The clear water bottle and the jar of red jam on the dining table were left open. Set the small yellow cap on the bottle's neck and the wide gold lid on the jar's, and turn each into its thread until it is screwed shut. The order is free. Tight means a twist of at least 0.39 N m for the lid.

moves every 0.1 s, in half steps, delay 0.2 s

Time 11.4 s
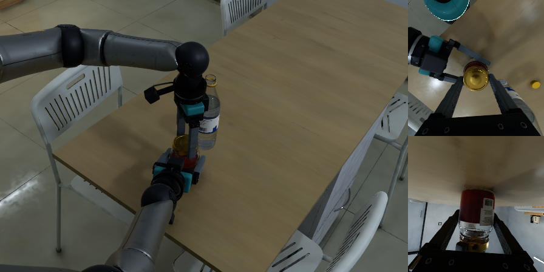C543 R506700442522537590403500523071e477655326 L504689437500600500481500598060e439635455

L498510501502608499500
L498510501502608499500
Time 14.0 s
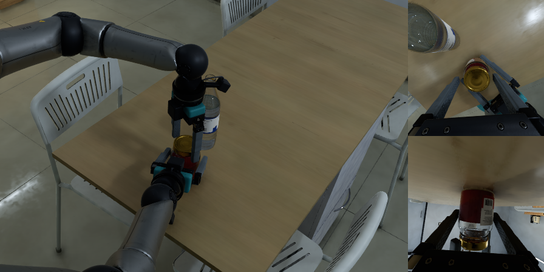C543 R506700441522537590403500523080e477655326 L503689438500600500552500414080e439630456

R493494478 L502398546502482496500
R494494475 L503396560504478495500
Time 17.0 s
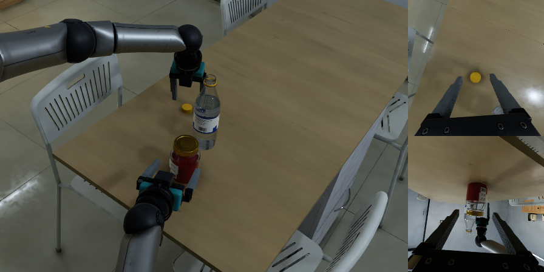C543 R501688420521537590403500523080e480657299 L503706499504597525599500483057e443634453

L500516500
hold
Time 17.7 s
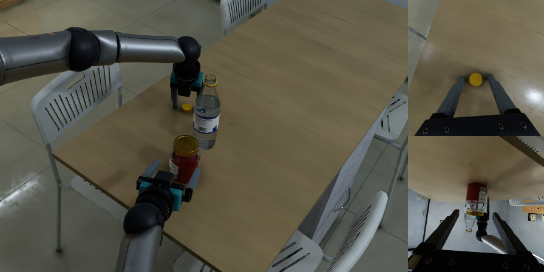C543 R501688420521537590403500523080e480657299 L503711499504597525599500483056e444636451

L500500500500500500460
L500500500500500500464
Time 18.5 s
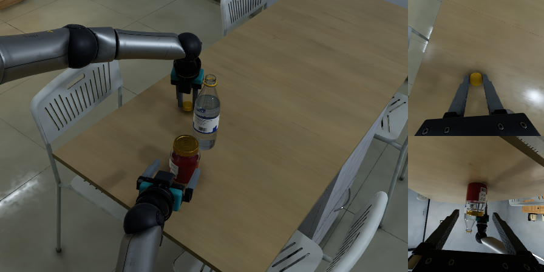C543 R501688420521537590403500523080e480657299 L504704499505597526599500483031e441632455

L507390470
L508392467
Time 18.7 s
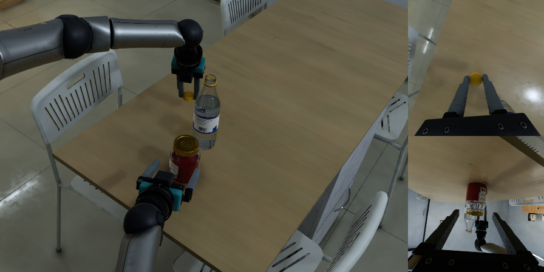C543 R501688420521537590403500523080e480657299 L504693496505596526599500483031e438628457

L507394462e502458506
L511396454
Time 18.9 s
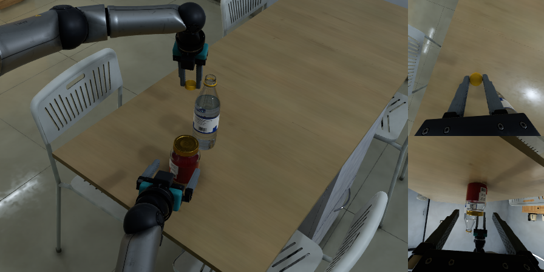C543 R501688420521537590403500523080e480657299 L505684494505596526599500483031e438626458

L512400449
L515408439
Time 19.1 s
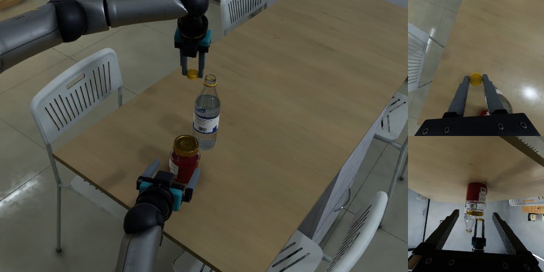C543 R501688420521537590403500523080e480657299 L506670489505597526599500483031e438620459

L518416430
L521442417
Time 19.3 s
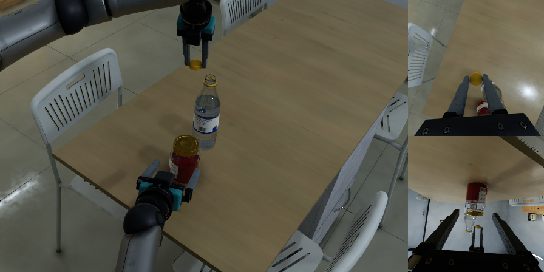C543 R501688420521537590403500523080e480657299 L508659483505597526599500484031e441617458

L525480407e528486484
L520510420e518484491
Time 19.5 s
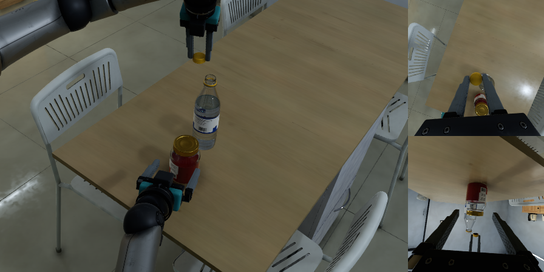C543 R501688420521537590403500523080e480657299 L509652477505597526599500483031e442615457

L511530452e505498496
L504534482e500510500
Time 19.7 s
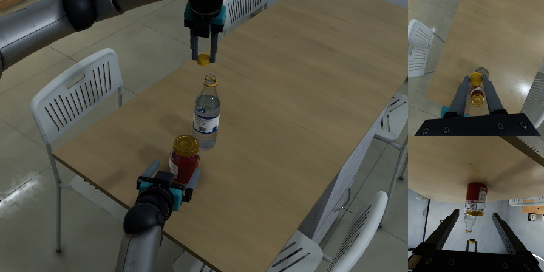C543 R501688420521537590403500523080e480657299 L512650465504596526599500483030e446613455

L502524496e498508501
L500510500
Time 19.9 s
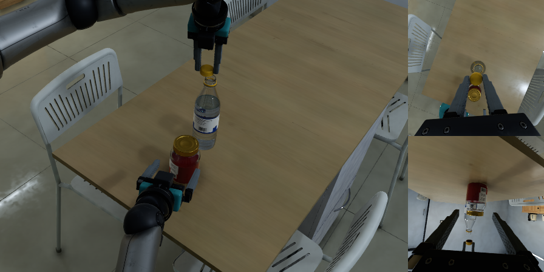C543 R501688420521537590403500523080e480657299 L513652461504596526599500484030e447613455

hold
hold
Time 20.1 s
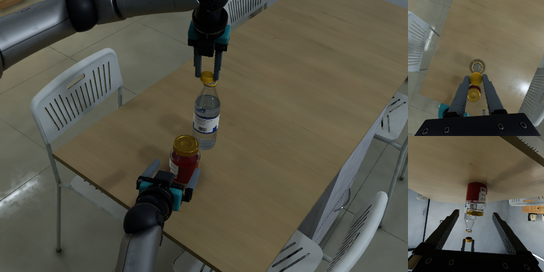C543 R501688420521537590403500523080e480657299 L513655461504597525599500484030e446614455

hold
hold
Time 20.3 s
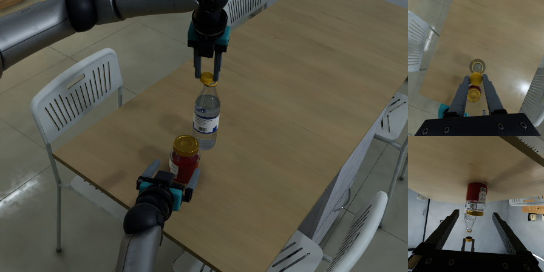C543 R501688420521537590403500523080e480657299 L513655461504597525599500483030e446614455

hold
L505502514
L512504526
L514506529
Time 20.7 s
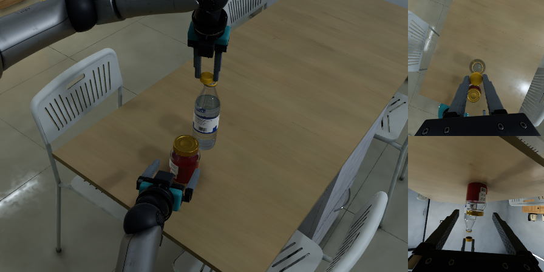C543 R501688420521537590403500523080e480657299 L514655462504597525599500483030e446614455

L509508523
L505508514
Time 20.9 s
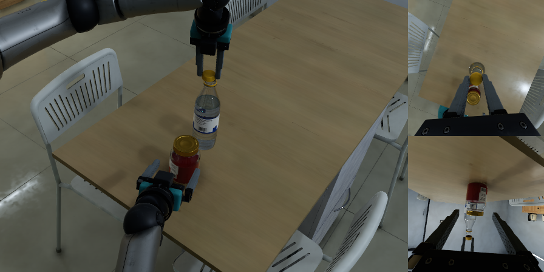C543 R501688420521537590403500523080e480657299 L515656465504597525599500484030e447614454

L502508506
L500512500
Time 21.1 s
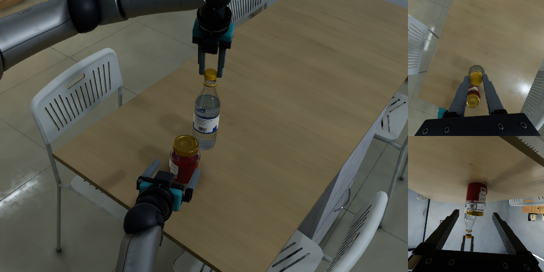C543 R501688420521537590403500523080e480657299 L516657467504597525599500484030e448614454

L500516500
L500512500
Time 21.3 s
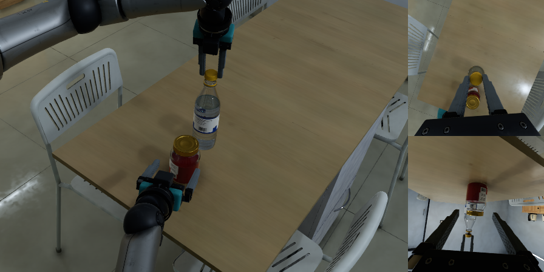C543 R501688420521537590403500523080e480657299 L516658467504597525599500483030e448615454

L500506500
hold
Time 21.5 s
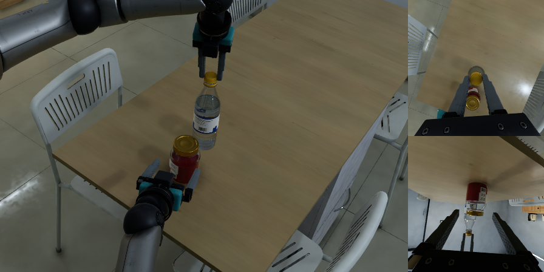C543 R501688420521537590403500523080e480657299 L516659467504597526599500484031e447615454

hold
L502504499499500498515
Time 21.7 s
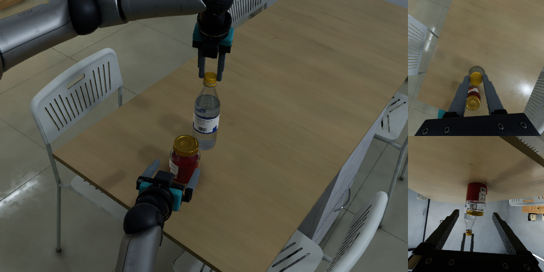C543 R501688420521537590403500523080e480657299 L516659467504597526599501483030e448615454

L502504499499500498514
hold
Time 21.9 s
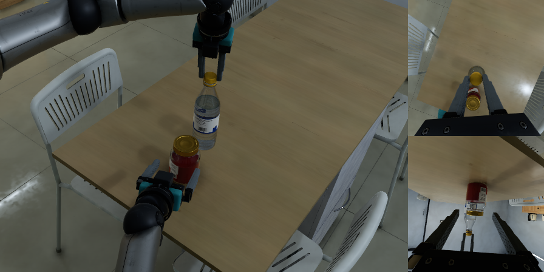C543 R501688420521537590403500523080e480657299 L516659467504597526599501483030e448615454

hold
L500498500500494500500
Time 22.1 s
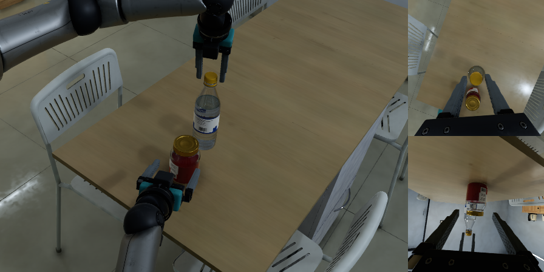C543 R501688420521537590403500523080e480657299 L516660467504597525599500483044e448616454

L500498500497458500500
L500500500494418499500
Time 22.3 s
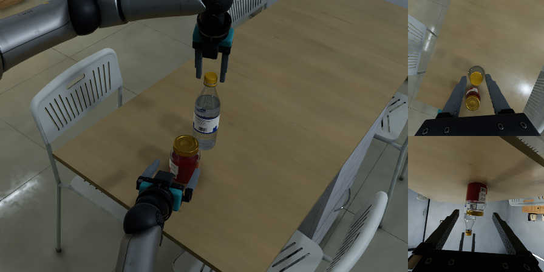C543 R501688420521537590403500523080e480657299 L516660467504597525599500485044e448616454

L500500500493398500500
L500500500494396499500
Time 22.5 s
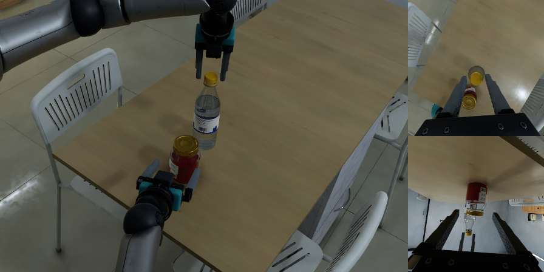C543 R501688420521537590403500523080e480657299 L516660467497597523599500514044e452615451

L499500498495396496500
L499502498495396496500
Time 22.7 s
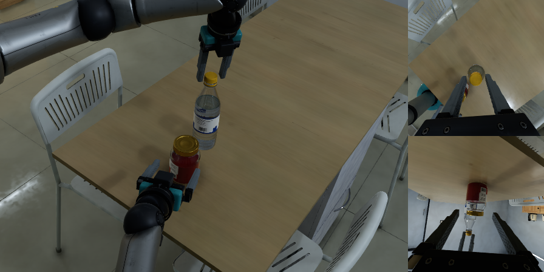C543 R501688420521537590403500523080e480657299 L516660467489598518586500551044e457615447

L500502500496396495500
L500500500498396494500
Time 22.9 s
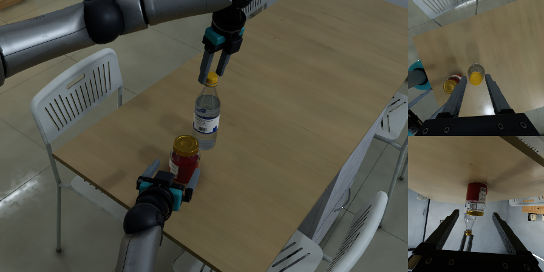C543 R501688420521537590403500523080e480657299 L516660467484598511560501580044e461613443

L500500500498396494500
L500500500500396493500
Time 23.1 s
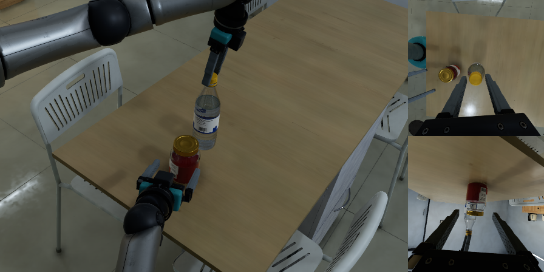C543 R501688420521537590403500523080e480657299 L516660467484598506535500594044e462613441

L502500499501396494500
L498502501502396496500e479510525
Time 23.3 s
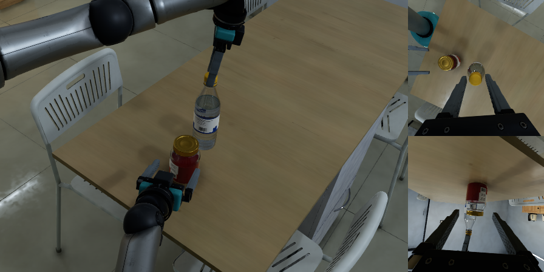C543 R501688420521537590403500523080e480657299 L516660466486599498487500599044e464611440

L502502499504396495500
L500502500504394495500
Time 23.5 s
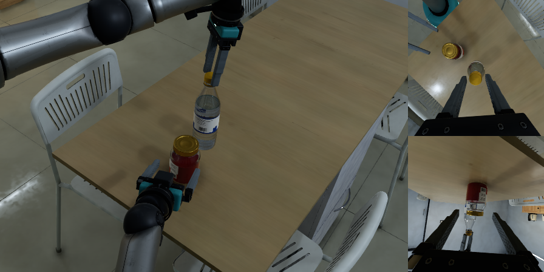C543 R501688420521537590403500523080e480657299 L516660467489599494451500587044e462612442

L500500500505396496500
L500500500506396498500
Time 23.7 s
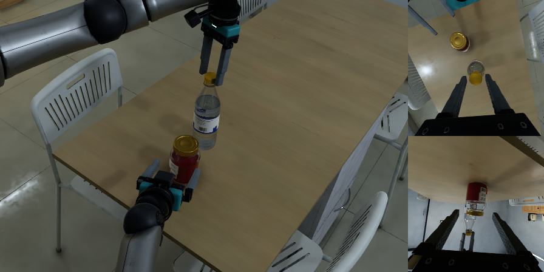C543 R501688420521537590403500523080e480657299 L516660467493600493427500569044e460613444

L500502500506396498500e478514521
L500502500504394499500
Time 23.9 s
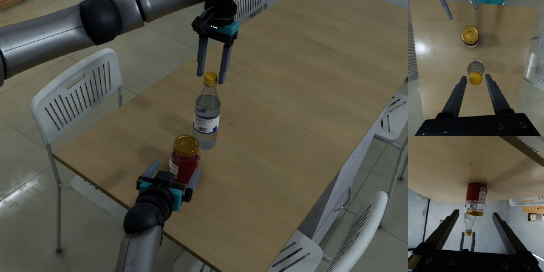C543 R501688420521537590403500523080e480657299 L516660466498600494404499527044e456617447

L498502501506394501500
L500500500504396502500
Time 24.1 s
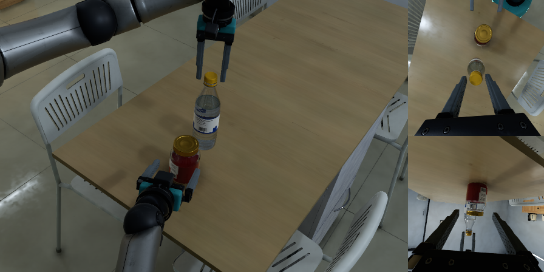C543 R501688420521537590403500523080e480657299 L516660467500600496400500499044e455618448

L500500500504412502500
L500502500502432503500
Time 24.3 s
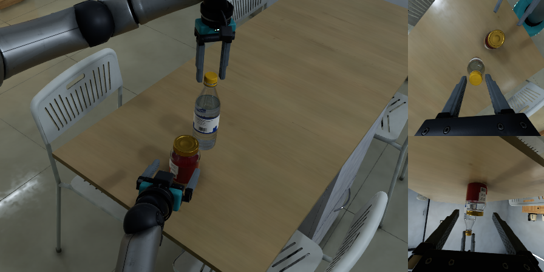C543 R501688420521537590403500523080e480657299 L516660467501600498412500452044e453620449

L500500500501462502500
L500500500501486502500
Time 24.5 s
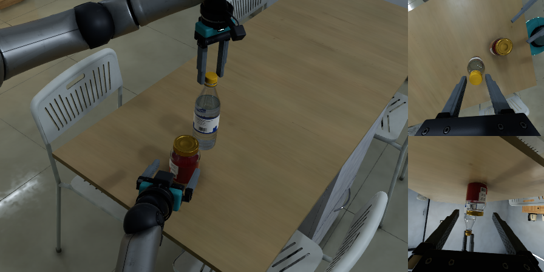C543 R501688420521537590403500523080e480657299 L516661467500600500424500435044e453620449

L500500500
hold
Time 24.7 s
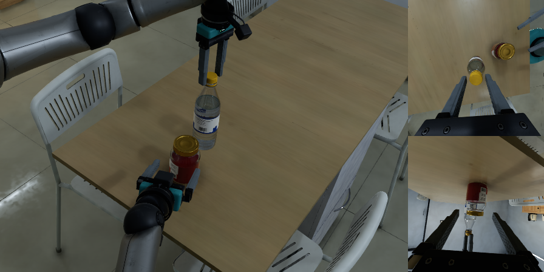C543 R501688420521537590403500523080e480657299 L516661467500600500432500427044e454620449

L500500500500500500460
L500500500500500500460
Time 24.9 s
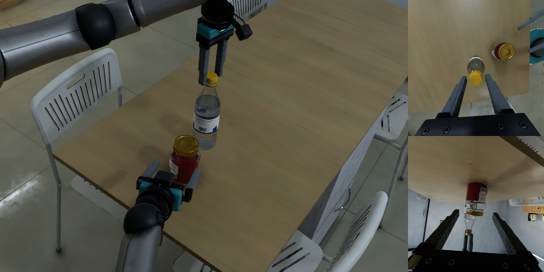C543 R501688420521537590403500523080e480657299 L516661467499600500432500426044e454620449

L500500500500500500460
hold
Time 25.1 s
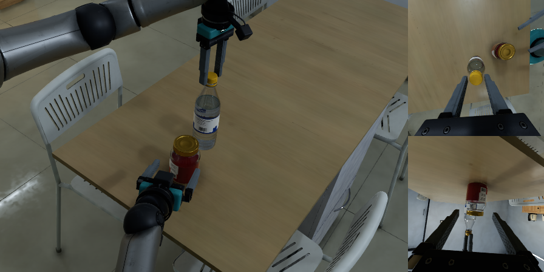C543 R501688420521537590403500523080e480657299 L516661467499600500432500426031e454620449

L500502500500502500500
R502492509500502500500 L500506500500506500500
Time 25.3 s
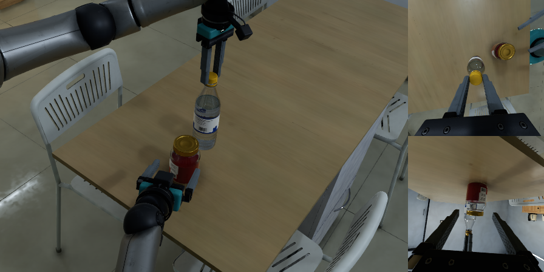C543 R501688420521537590403500523080e480657299 L516661467499600500432500426031e454620449

R503484518500504500500 L500510500500512500500
R505478526500504500500 L500510500500536500500
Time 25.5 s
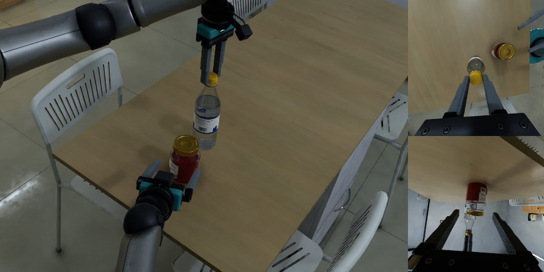C543 R501687420521538590403500523080e480657299 L516661467500600500432500427031e454620449

R504476529500504500500 L500510500500564500500
R507472532500506500500 L501510502500588500500
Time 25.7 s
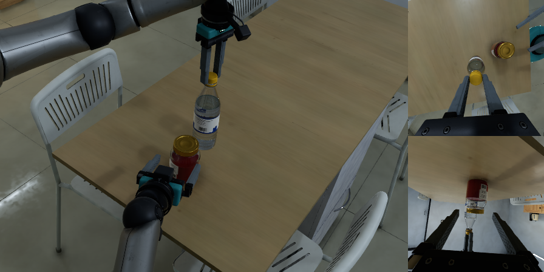C543 R501685422523537590403500524080e480657301 L516661467500600500427500432031e454620449

R507474532500506500500 L501510502500606500500
R505474534500504500500 L500510500500612500500e492496506
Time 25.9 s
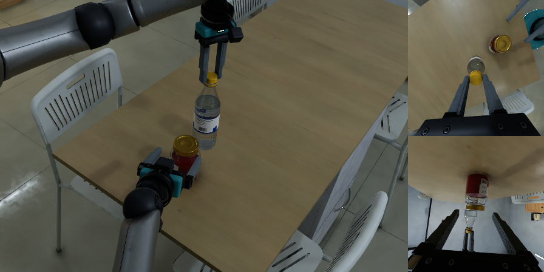C543 R502682425524537590403500526080e480657304 L516661467500600500411500454030e454620449

R505474534500504500500 L500510500500614500500e492494506
R504474532500506500500 L500510500500616500500e494496505
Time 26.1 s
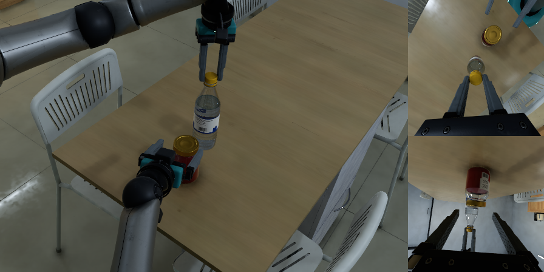C543 R502679430526537589404500528080e480656309 L516661467500600500400500502030e453619449

R505474531500506500500 L500510500500616500500
R505474531500506500500 L500510500500616500500
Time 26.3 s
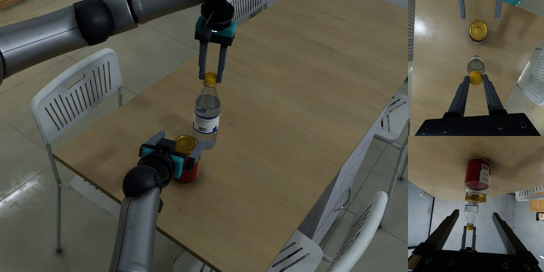C543 R503677432527537589404500530080e480656311 L516661467500600500406500533030e453619450

R508474531 L501512502500614500500
R508474531500504500500 L500510500500614500500
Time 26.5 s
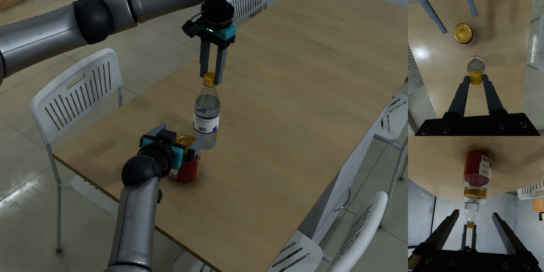C543 R503674436529537588405500532080e480655315 L516661466500600500427500569030e453618450

R509474528500506500500 L500510500500614500500
R508476524 L500510503500614500500
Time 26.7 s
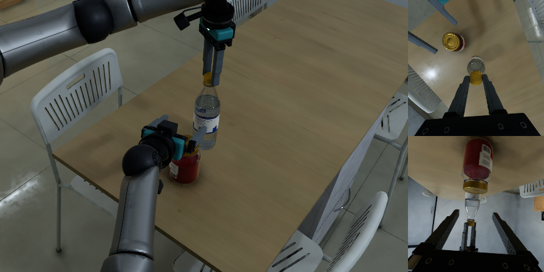C543 R504671439531537588406500533080e480654319 L516661466500600500462500592030e453618450

R508482517500504500500 L498510501500616500500
R504492509 L500512500500614500500
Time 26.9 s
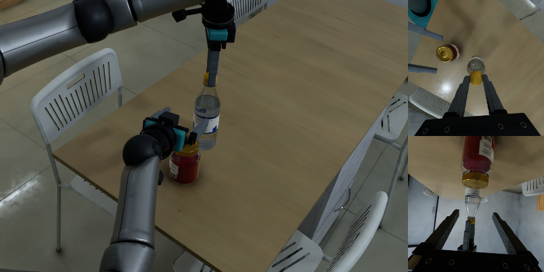C543 R505668442532537587406500535080e480652322 L516661466500600500502500600030e453617450

L498512501500614500500e492494506
L500510503500616500500
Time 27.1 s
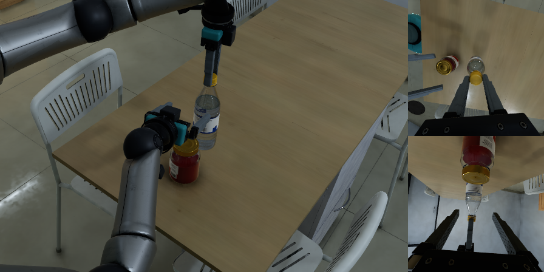C543 R505666444534537587407500536080e480651325 L516661466500600500552500585031e453617450

L500510503500616500500
L500510503500612500500
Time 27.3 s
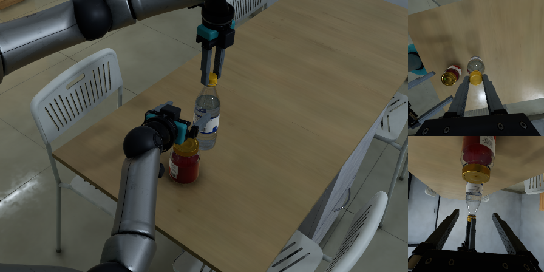C543 R505666444534537587407500536080e480651325 L516661466500600500583500556031e452616451

L500512503500610500500
L500510503500598500500
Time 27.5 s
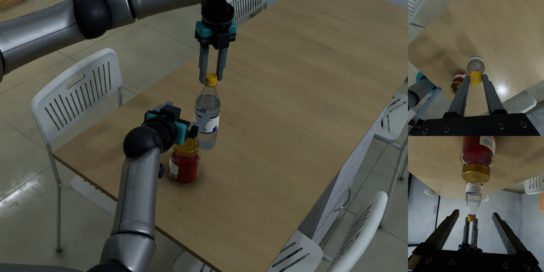C543 R505666444534537587407500536080e480651325 L516661466500600500596500528031e452615451

L500510503500582500500
L500510503500564500500
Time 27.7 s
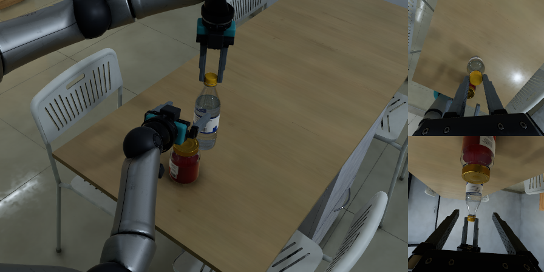C543 R505666444534537587407500536080e480651325 L516661466500600500598500481031e452615451

L500510503500550500500
L501510502500538500500
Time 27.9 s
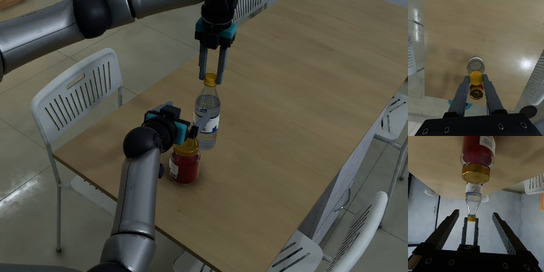C543 R505666444534537587407500536080e480651325 L516661467500600500591500458030e452615451

L502506499500528500500
L499480498
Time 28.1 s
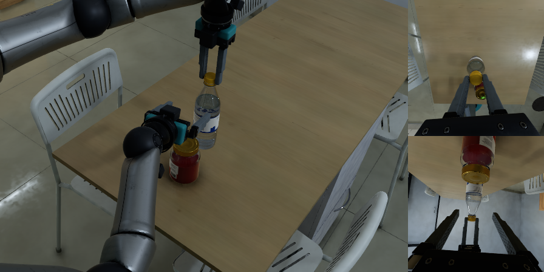C543 R505667444534537587407500536080e480651325 L516661467500600500585500448030e452615451

L496450495500500500500
L488422481499482498500
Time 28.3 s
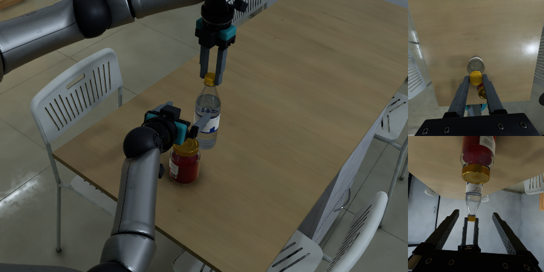C543 R506667444534537587407500536080e480651325 L516661467499600500580501441030e452615451

L481416467500470500500e486462508
L479442465500468500500e480468513
